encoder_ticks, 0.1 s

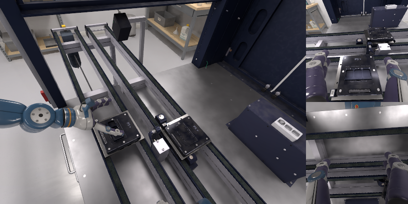R joints 141 -12 51 9 -88 -82, 632 -112 268, 0 0 -100, 1 100 0, 126, tips 0 -75 146, 12 74 147, -12 74 147. L joints 172 18 118 43 10 24, 641 290 277, 86 1 -51, -5 -99 -10, 126, tips 0 75 145, 12 -74 146, -12 -74 146. Torso joints 576. Camera 549 -55 759, 42 52 -74, 85 -52 11
3652,1911,2630,2151,1048,1116,126,0,-75,146,12,74,147,-12,74,147,4004,2256,3392,2534,2167,2325,126,0,75,145,12,-74,146,-12,-74,146,576

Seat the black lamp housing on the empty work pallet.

3652,1911,2629,2151,1047,1116,126,0,-75,146,12,74,147,-12,74,147,4013,2253,3385,2593,2158,2269,126,0,75,145,12,-74,147,-12,-74,147,576
